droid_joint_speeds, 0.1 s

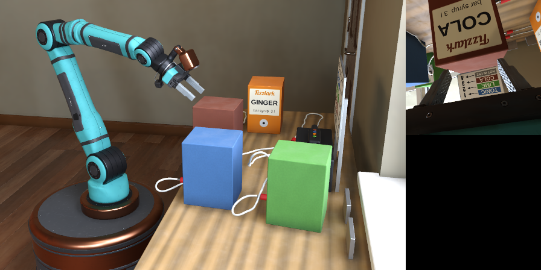R joints 39 -30 126 23 35 -29, 453 -253 227, 73 -30 -62, 38 92 0, 80. Base. Camera 431 -1886 717, 3 93 -37, 100 -3 -2

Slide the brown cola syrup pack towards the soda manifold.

[0.02, 0.01, 0.29, 0.30, -0.23, -0.36, 0.27, 0.000, 0.000, 0.00]
